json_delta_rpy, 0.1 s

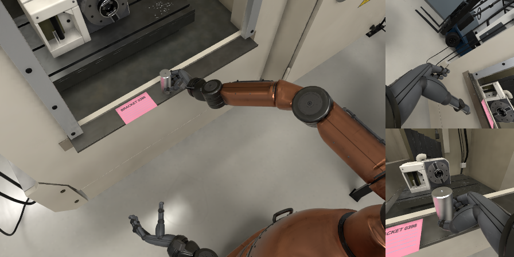R 773 -20 332, 48 64 -59, 80 -60 0, 31, tips 13 18 104, 18 62 105, 3 63 105, -11 58 102. L 433 278 350, 96 -28 5, -28 -86 42, 81, tips 13 10 103, 18 -89 104, 3 -89 105, -11 -90 102. Camera 200 309 1264, 36 -28 -89, -59 -81 2

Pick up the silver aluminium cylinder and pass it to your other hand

{"right": {"grip": 0.21}}
